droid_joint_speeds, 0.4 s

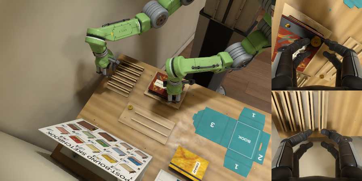R joints 14 -13 76 45 127 139 101, 498 -297 123, 0 0 -100, 98 21 0, 20, tips 19 -18 146, 18 18 147, -18 18 146, -18 -18 146. L joints -30 -22 52 83 119 149 10, 382 28 69, 0 0 -100, 75 66 0, 33, tips 18 25 147, 18 -24 146, -18 -25 146, -18 25 147. Torso joints 760. Base. Camera 780 253 1014, -28 -36 -89, -66 75 -9

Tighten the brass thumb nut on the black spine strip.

[-0.02, -0.04, 0.03, 0.03, -0.02, 0.01, 0.01, 0.85, 0.000, 0.000, 0.000, 0.000, 0.000, 0.000, 0.000, 0.000, 0.000, 0.000, 0.000, 0.000, 0.12, 0.09, -0.26, 0.25, -0.18, 0.22, 1.84, 0.73, 0.000, 0.000, 0.000, 0.000, -0.005, 0.002, 0.000, 0.000, 0.000, 0.000, 0.000, 0.000, 0.002, 0.001, -0.004, 0.001]
